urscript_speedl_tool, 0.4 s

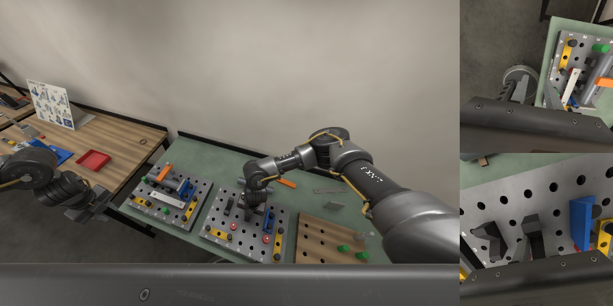R 88 718 230, 0 100 0, 94 0 -35, 25. L -449 584 184, 0 100 0, 42 0 91, 32. Base. Head 0 51. Camera 811, 0 78 63, 100 0 0

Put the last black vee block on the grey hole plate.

speedl(in_tool([-0.001, 0.001, 0.013, 0.00, 0.00, 0.00]), a=5) # right
rq_move(230) # right
speedl(in_tool([0.000, 0.000, 0.000, 0.00, 0.00, 0.00]), a=5) # left
rq_move(181) # left
set_base([0.000, 0.000, 0.000])
set_head([0.00, 0.00])
